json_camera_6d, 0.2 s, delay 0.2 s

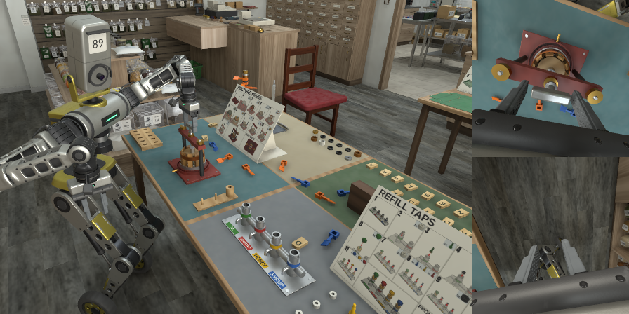R -418 164 1022, 0 88 48, -82 27 -51, 38. L -200 -134 1498, 0 88 48, -55 -40 73, 73. Base. Camera 817, 0 -88 -48
{"right": {"position": [-0.418, 0.164, 1.022], "rotation": [0.575, 0.390, -0.719, -0.818, 0.273, -0.506], "gripper": 0.038}, "left": {"position": [-0.200, -0.134, 1.498], "rotation": [-0.833, 0.265, -0.485, -0.553, -0.401, 0.730], "gripper": 0.073}, "base": [0.000, 0.000, 0.000]}

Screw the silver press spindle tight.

{"right": {"position": [-0.418, 0.164, 1.022], "rotation": [0.575, 0.390, -0.719, -0.818, 0.273, -0.506], "gripper": 0.038}, "left": {"position": [-0.200, -0.134, 1.498], "rotation": [-0.833, 0.265, -0.486, -0.553, -0.401, 0.730], "gripper": 0.063}, "base": [0.000, 0.000, 0.000]}
